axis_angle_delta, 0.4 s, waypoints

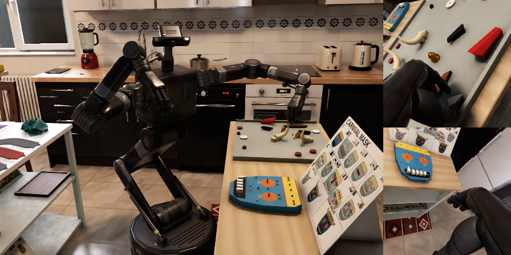R 380 -350 290, 0 0 -100, 100 0 0, 96, tips 15 -12 123, 21 106 124, 4 106 125, -13 107 122, -28 104 102. L 429 516 36, 0 1 -100, -18 98 1, 12, tips 16 -28 124, 15 -66 125, 6 -44 74, -9 -40 66, -22 -39 59. Base. Camera 1352 -1086 651, -69 64 -34, 69 73 -3

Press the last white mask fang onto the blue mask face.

right position: 0.0 0.0 0.1; rotation: 0.85 0.53 0.04 0.1
left position: -0.1 0.0 2.9; rotation: -0.94 -0.35 0.05 0.6; gripper: 1.1; thumb: 0.0 0.0 0.0; index: 0.0 0.0 0.0; middle: 0.0 0.0 0.1; ring: 0.0 0.0 0.0; little: 0.0 0.0 0.0
base: 0.0 0.0 0.0
